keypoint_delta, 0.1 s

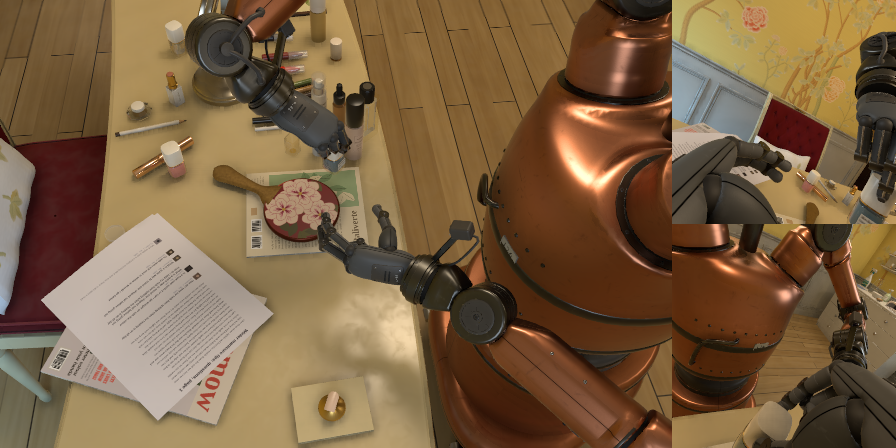R -5 664 598, 23 92 30, 78 1 -63, 14, tips 12 20 104, 12 56 105, 5 38 52, -8 36 47. L 23 700 496, -30 15 94, 95 5 29, 60, tips 12 -3 105, 20 -75 105, 5 -75 105, -9 -34 55. Camera 1619, 0 82 57, 100 0 0

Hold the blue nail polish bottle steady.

R502495518515508459483508468t502522493i503479493m500500501r500500500 L502511539491467505485473494t500500500i500499500m500500500r500500499
